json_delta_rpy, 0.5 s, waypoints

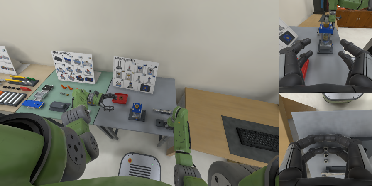R 398 -197 1, 0 0 -100, 0 100 0, 0, tips 18 -7 130, 18 5 130, -18 12 131, -18 -12 131. L 461 258 160, 0 -97 -26, -100 0 0, 72, tips 18 44 147, 18 -44 147, -18 -43 147, -18 44 146. Base. Camera 105 12 826, 58 8 -81, 14 -99 0

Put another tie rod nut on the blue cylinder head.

{"right": {"position": {"x": 0.6, "y": 0.2, "z": 10.1}, "rotation": {"roll": 0.0, "pitch": 0.1, "yaw": 0.0}, "thumb": {"thumb_x": 0.0, "thumb_y": 8.7, "thumb_z": -5.1}, "index": {"index_x": 0.0, "index_y": -12.6, "index_z": -8.1}, "middle": {"middle_x": 0.0, "middle_y": -16.0, "middle_z": -8.7}, "ring": {"ring_x": 0.0, "ring_y": 16.2, "ring_z": -8.6}}, "left": {"position": {"x": 0.1, "y": 0.0, "z": 0.0}, "thumb": {"thumb_x": 0.0, "thumb_y": -0.1, "thumb_z": 0.0}, "index": {"index_x": 0.0, "index_y": -0.1, "index_z": 0.0}, "middle": {"middle_x": 0.0, "middle_y": -0.3, "middle_z": 0.0}, "ring": {"ring_x": 0.0, "ring_y": -0.4, "ring_z": 0.8}}}
